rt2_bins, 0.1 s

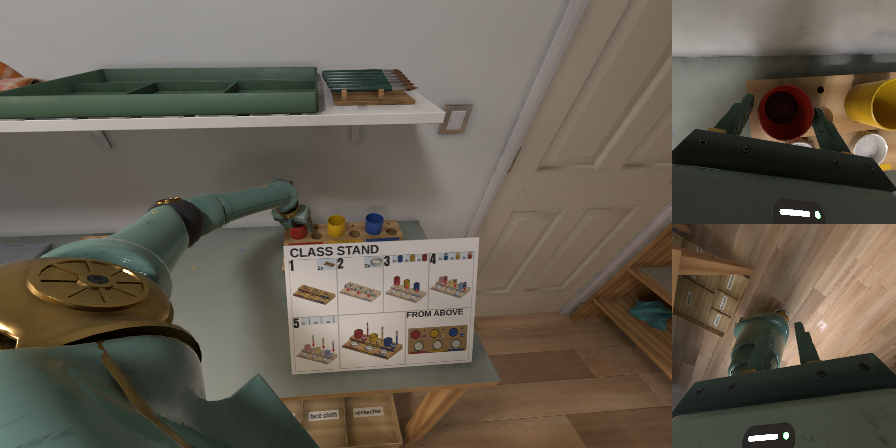R 361 -271 143, 5 0 -100, 0 -100 0, 30. L 533 601 72, 37 21 -90, 50 -86 0, 80. Base. Head 41 39. Camera 115 56 629, 58 51 -63, 66 -75 0

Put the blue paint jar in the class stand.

0 128 128 128 128 128 128 186 128 128 130 128 128 128 69 128 128 128 128 128
